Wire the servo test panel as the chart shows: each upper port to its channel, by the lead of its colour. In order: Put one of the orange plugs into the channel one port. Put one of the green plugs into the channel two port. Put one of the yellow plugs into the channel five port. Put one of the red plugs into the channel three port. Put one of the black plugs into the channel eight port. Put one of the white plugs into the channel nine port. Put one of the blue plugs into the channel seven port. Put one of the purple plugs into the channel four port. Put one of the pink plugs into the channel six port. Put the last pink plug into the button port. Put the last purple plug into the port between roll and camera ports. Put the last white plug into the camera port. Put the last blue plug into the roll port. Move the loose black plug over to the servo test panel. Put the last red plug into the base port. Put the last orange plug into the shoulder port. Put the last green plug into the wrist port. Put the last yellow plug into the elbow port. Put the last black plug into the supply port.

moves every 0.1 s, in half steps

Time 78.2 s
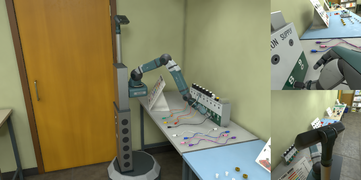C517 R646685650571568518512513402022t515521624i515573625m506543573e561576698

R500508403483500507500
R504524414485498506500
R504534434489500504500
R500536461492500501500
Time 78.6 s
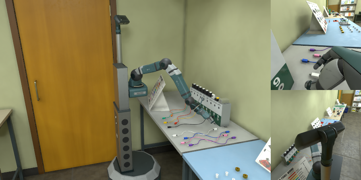C517 R647690632568573511513503401022t515521624i515573625m506543574e561585691

R499532486
R499518496
hold
hold
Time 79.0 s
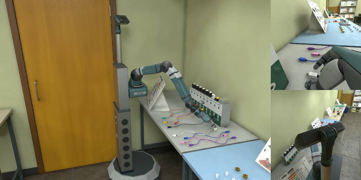C517 R646694631568573510513501401022t515521624i515573625m506543574e562589689

hold
R503508490501502497500t500505500i500496500
R505518481501504497500
R504524483501504497500t500505500i500496500
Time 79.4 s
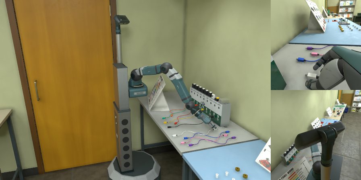C517 R647696628569572509511502401017t515525624i515570625m507543574e562592688

R504524488t500504500i500496500
R501522493499502498500t500504500i500496500
R499516498t500504500i500496500
Rt500501500
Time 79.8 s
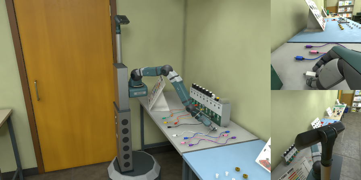C517 R648700627570571508510502401011t516529624i516566625m507543574e563597687

Rt501510497i501489497m500500499
Rt502525491i504475490m500500497
Rt504537483i506465482
Rt503530486i505473486m500500497
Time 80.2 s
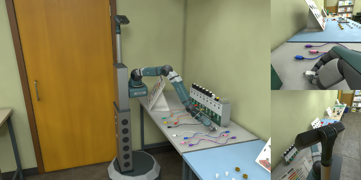C517 R647701627570571508510502401000t516537622i517557623m507543571e563597687

Rt502522490i503479490m500500497
Rt501514494i502485494m500500497
Rt501510496i502489496m500500497
Rm500500497
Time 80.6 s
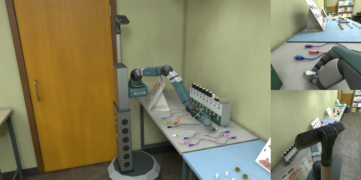C517 R647701627570571508510502401000t516536622i516558623m507543568e563597687

Rm500500497
R500492500t501513496i502487496m500500497
R500484500
R499474503500500500500m500501498
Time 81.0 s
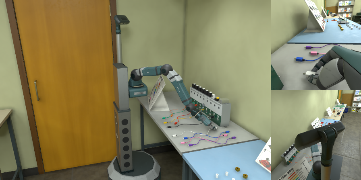C517 R647698627570571508510502401000t516536623i516558624m507543565e563595687

R496468510t501514496i502486495m500501498
R485464532502498499500
R476468553t501515495i502485494m500501499
R479474566501496497500t502517493i503483493
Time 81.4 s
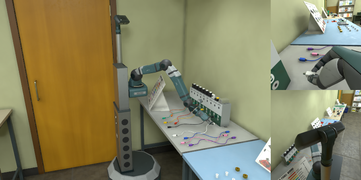C517 R644691635571570510511502401000t516536623i516558624m507545563e561586690

R493484569501494497500t502521491i504479491
R519494553501494497500t503525489i505476488
R538500530502494499500t503523490i505477489
R537502517500494500500t502519492i504480491
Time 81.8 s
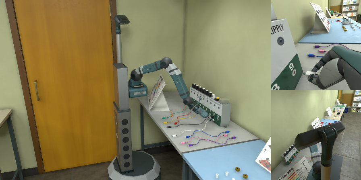C517 R648690644571569514516503401000t516537623i516557624m507545563e563582695

R525502509500496500500t502514495i503485494
R513500506
R505500502
Rt501515495
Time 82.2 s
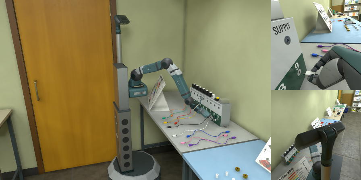C517 R650690645571569514517503402000t516536623i517558624m507545563e564583695

hold
hold
R506498500
R511498500502500499500
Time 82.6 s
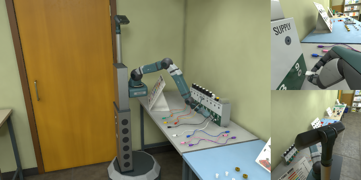C517 R651690645571569515517503402000t516536624i517558624m507545563e564584695

R512500502
R512500502503500501500
R510500503503500501500
R510500504503500501500
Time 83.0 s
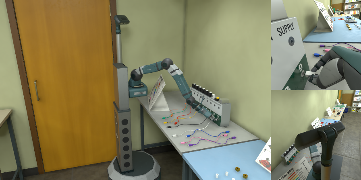C517 R653690646571569516517505402000t515536623i517558624m507545563e565584696

R511500506504500500500
R513500506t504519492i503481492
R514502507503500501500t504523490i503478490
R514502509t505526488i503474487
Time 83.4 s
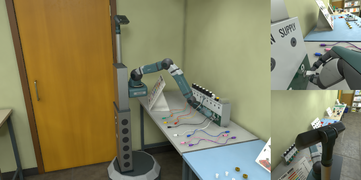C517 R655690646570569518517508402000t514538623i520558625m507545563e565585696

R514502509503500501500t506528486i501470483
R514502509t508531484i504467481
R513504510t509533482i506466480
R513504512500498500500t510533482
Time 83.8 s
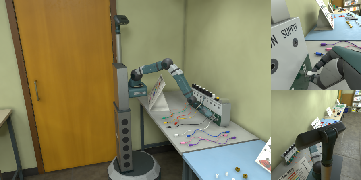C517 R656689647570569518517509402000t513538623i516558624m507545563e566585697

R514504509
R512504504
R512504502
R513504499
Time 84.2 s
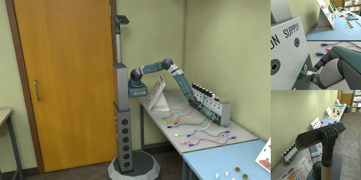C517 R656689647570569518517509402000t514538623i516558624m507545563e566585697

R512504502
R513504506
R512504504
Rt506533482
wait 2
R505502502500500500500t504518493i503482492
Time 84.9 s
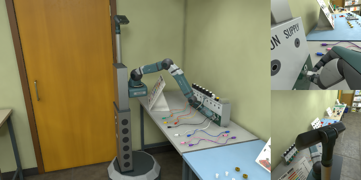C517 R656689647570569519517509402000t513538623i516558624m507545563e566585697

R503502501t501500500i500499500
R503502501t501498500i500502500
R503502501500500500500t500496500i500504500
Rt501490500i500507500m500500502
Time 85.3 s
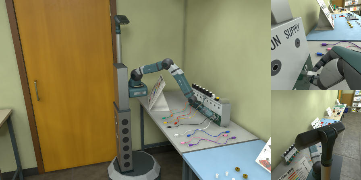C517 R657689647570569518517509402003t513536623i516561625m507545563e566585697

R500502500t502489501i500509500m500497504
Rt502492501i499505500m500499505
Ri499501501m500500506
R497500499m499500506
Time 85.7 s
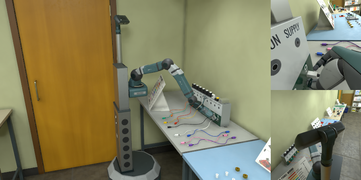C517 R657689647570569518517509402015t514526624i515568625m507544568e566585697

Rm500500503
Rm500500502
Rm500500502
R501500502
Rm500500502
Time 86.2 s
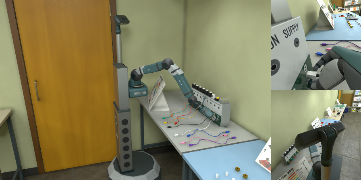C517 R656689647570569518517509402015t515526624i515567626m506543573e566585697

R489494500t500495501i500505500m500500502
R470484499500504500500
R454476503499500507500
R446472511495490519500
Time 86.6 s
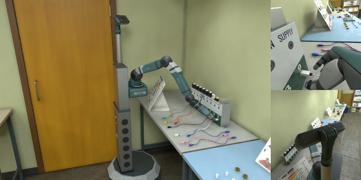C517 R649686647567572518517509402022t514521625i515572626m507543574e563580697

R447472523491480532500
R447476534489468543500t501500500
R451480539489462548500
R457482539491458549500
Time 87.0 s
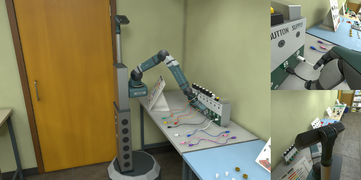C517 R636682655537590524537509407022t515521625i515572626m507543574e557567700

R465486538493454548500
R469488536496452545500
R472490537497452542500
R474490536499450539500
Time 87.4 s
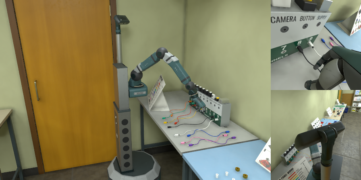C517 R628680662498596526562522425022t515521625i515572626m507543574e555563704

R473492535502448538500
R475494534504448537500
R475494534505446535500
R475494534507446534500
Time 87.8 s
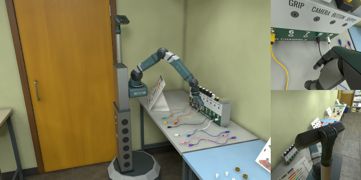C517 R620678669463591521578542454022t515521625i515572626m507543574e556563705

R474494532511446532500
R476496531512446530500
R477498533514446529500
R474496532517446527500
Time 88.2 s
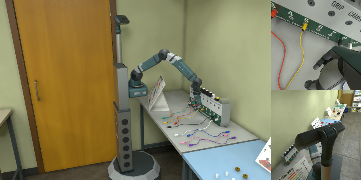C517 R613677676438578508578562492022t515521625i515572626m507543574e560566706

R472496533519446525500
R472496533520446524500
R472496533522446523500
R470496532524446523500
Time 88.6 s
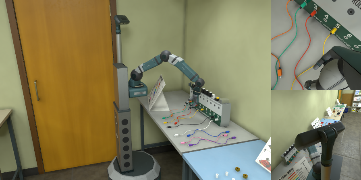C517 R607675683426566490561573532022t515521625i515572626m507543574e563570708

R470494532526448522500
R468494532528450521500
R467496535532450520500
R466494533533450519500
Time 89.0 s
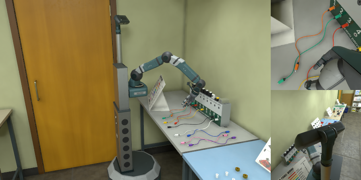C517 R599674689424559474530568567022t515521625i515572626m507543574e567573710

R466494533535452518500
R462494535535454518500
R460492535537456517500
R461490537539456517500
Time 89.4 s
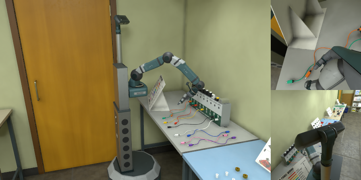C517 R591672697427558464495548588022t515521625i515572626m507543574e569574714

R457490539542458518500
R455490539543458517500
R452490541543462517500
R451488543541466516500
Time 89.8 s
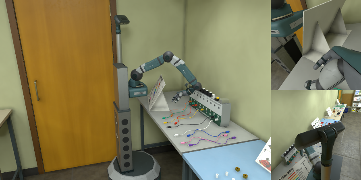C517 R581670706432562461462515591022t515521625i515572626m507543574e570573718

R454490540531474513500
R463492532518484508500
R475494519508492503500
R490498506
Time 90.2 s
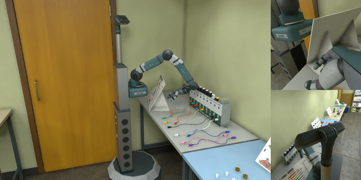C517 R575668712433564461451502587022t515521625i515572626m507543574e569570723

hold
hold
hold
R500500500500500500500 B500500499
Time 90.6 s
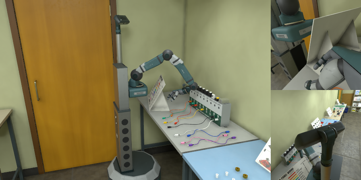C517 R575668712433563461452503588022t515521625i515572626m507543574e569570723

R501500502 B500500493
B500500482
B500500469
R498500496 B500500457
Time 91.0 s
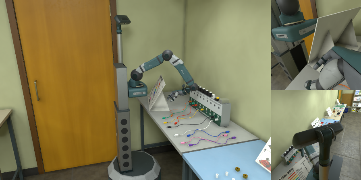C517 R573668706431563466457503590022t515521625i515572626m507543574e568570719

B500500447
B500500439
B500500432
B500500428
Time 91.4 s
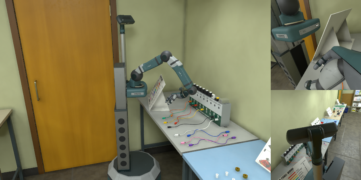C517 R565668690425563480476502597022t515521625i515572626m507543574e564570704

B500500425
B500500425
B500500426
B500500431
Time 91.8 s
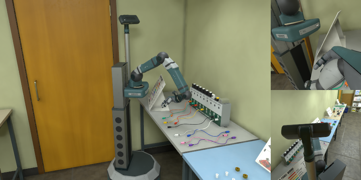C517 R552668673423563497498502600022t515521625i515572626m507543574e554570687

B500500437
B500500445
B500500455
B500500466
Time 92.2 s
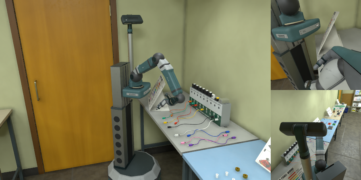C517 R541668663423563509514502599022t515521625i515572626m507543574e545570676

B500500478
B500500491
R503500502 B500500498
B500500499
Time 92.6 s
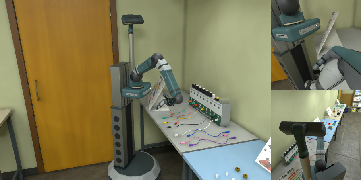C517 R540668662423563511517503599022t515521625i515572626m507543574e542570674

B500500497
B500500495
B500500492
B500500491
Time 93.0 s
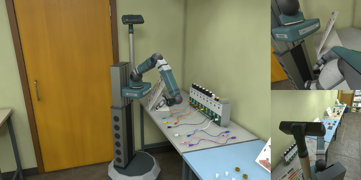C517 R538668661424563513518503598022t515521625i515572626m507543574e541570673

B500500490
B500500488
B500500487
B500500486
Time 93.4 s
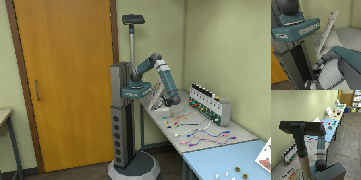C517 R535668659424563515522503598022t515521625i515572626m507543574e539570671

B500500485
B500500484
B500500484
B500500483
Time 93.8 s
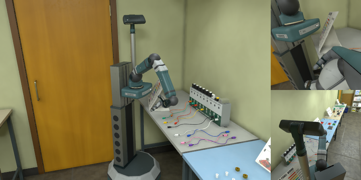C517 R532668657425563519527503596022t515521625i515572626m507543574e536570669

B500500483
B500500483
B500500483
B500500482
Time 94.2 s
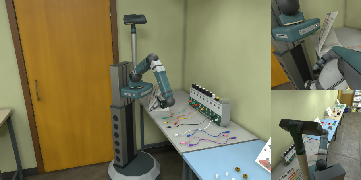C517 R527668654426563523532503595022t515521625i515572626m507543574e532570666

B500500483
B500500484
B500500484
B500500485
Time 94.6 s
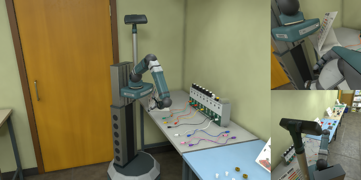C517 R523668652427563527537503593022t515521625i515572626m507543574e529570664

B500500486
B500500487
B500500488
B500500490
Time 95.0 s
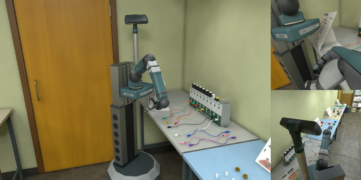C517 R520668651428563530540503592022t515521625i515572626m507543574e526570662

B500500491
B500500492
B500500494
B500500496
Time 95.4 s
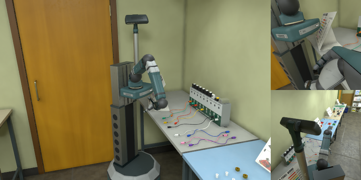C517 R518668650429563531542503591022t515521625i515572626m507543574e524570661

B500500497
hold
hold
hold
B500500499
